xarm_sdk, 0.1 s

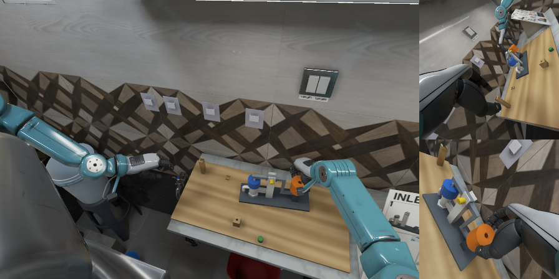R 555 -347 128, 1 -3 -100, 87 50 0, 46, tips 15 14 124, 24 76 125, 6 75 125. L 427 82 198, 36 -22 -91, -57 71 -40, 20, tips 15 -23 124, 15 -72 126, 7 -43 74. Base. Camera 57 -273 848, 62 29 -73, 33 -94 -9
right.set_servo_cartesian([555.1, -346.9, 128.1, -179.9, 1.7, 119.8])
right.set_gripper_position(410)
right.move_thumb(15.2, 14.2, 124.4)
right.move_index(24.4, 75.7, 125.3)
right.move_middle(6.0, 75.1, 125.2)
left.set_servo_cartesian([426.9, 82.3, 198.5, -156.0, 7.3, -137.9])
left.set_gripper_position(176)
left.move_thumb(15.4, -22.5, 124.4)
left.move_index(15.1, -71.7, 125.7)
left.move_middle(6.6, -43.0, 73.7)
base.move(0.0, 0.0, 0.0)

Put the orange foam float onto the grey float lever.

right.set_servo_cartesian([554.7, -346.5, 111.4, -180.0, 1.7, 119.8])
right.set_gripper_position(277)
right.move_thumb(17.2, 34.2, 121.4)
right.move_index(23.0, 66.7, 124.3)
right.move_middle(6.0, 65.9, 123.3)
left.set_servo_cartesian([427.1, 82.5, 198.2, -156.0, 7.3, -137.9])
left.set_gripper_position(179)
left.move_thumb(15.8, -22.4, 124.3)
left.move_index(15.0, -71.5, 125.6)
left.move_middle(6.6, -43.1, 73.9)
